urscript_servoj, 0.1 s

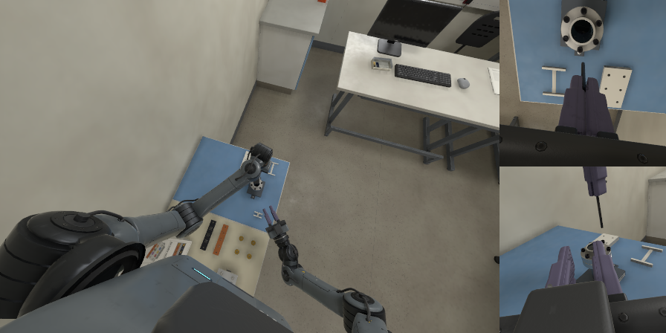R joints 21 25 -118 64 68 18 55, 308 -20 181, 61 79 0, 79 -61 0, 24. L joints 8 -1 -24 88 21 -96 9, 454 105 218, 0 0 -100, -9 100 0, 4. Torso joints 727. Base. Camera 207 25 1012, 29 16 -94, 47 -88 0
servoj([0.3695, 0.4318, -2.0509, 1.1256, 1.1891, 0.3158, 0.9636]) # right
rq_move(191) # right
servoj([0.1430, -0.0214, -0.4210, 1.5375, 0.3603, -1.6815, 0.1533]) # left
rq_move(243) # left
set_torso([0.727])
set_base([0.000, 0.000, 0.0000])

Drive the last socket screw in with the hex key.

servoj([0.1667, -0.0141, -0.4781, 1.5163, 0.5734, -1.6872, 0.4681]) # left
rq_move(255) # left
set_base([0.000, 0.000, -0.0005])
